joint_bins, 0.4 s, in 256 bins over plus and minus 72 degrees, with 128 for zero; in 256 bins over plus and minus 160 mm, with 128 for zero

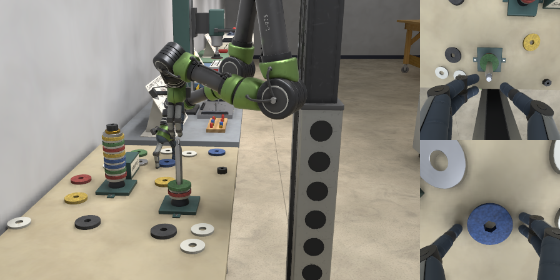R joints 32 3 64 42 -74 74, 422 -350 16, 0 0 -100, -51 -86 1, 96, tips 0 -57 146, 12 56 147, -12 56 146. L joints -25 -19 128 37 -92 118, 304 44 263, 0 0 -100, -7 -100 0, 35, tips 0 26 145, 12 -26 147, -12 -26 147. Torso joints 836. Base. Camera 82 1358 631, 9 -95 -29, -100 -9 -1

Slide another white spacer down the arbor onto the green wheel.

128 128 128 128 128 128 193 128 128 128 128 128 128 128 128 128 128 128 128 128 128 128 44 128 124 128 128 133 128 128 133 128 128 128 128 128
